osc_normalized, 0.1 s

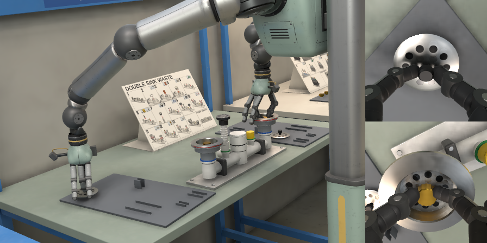R 332 -206 145, -1 0 -100, 35 94 0, 14, tips 0 -17 143, 23 78 145, 0 15 146, -23 78 145. L 607 451 44, 0 0 -100, 73 -69 0, 12, tips 0 16 144, 23 -91 139, 0 -14 145, -23 -91 139. Base. Camera -707 1397 641, 65 -72 -25, -75 -65 -9

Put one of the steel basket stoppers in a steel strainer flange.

[0.001, 0.002, -0.001, 0.000, 0.000, 0.000, 1.00, 0.000, 0.000, 0.000, 0.000, 0.000, 0.000, 0.000, 0.000, 0.000, 0.000, 0.000, 0.000, -0.001, 0.003, 0.031, 0.002, 0.005, 0.000, 1.00, 0.000, 0.000, 0.000, 0.000, 0.000, 0.000, 0.000, 0.000, 0.000, 0.000, 0.010, 0.005, 0.000, 0.000, 0.000]
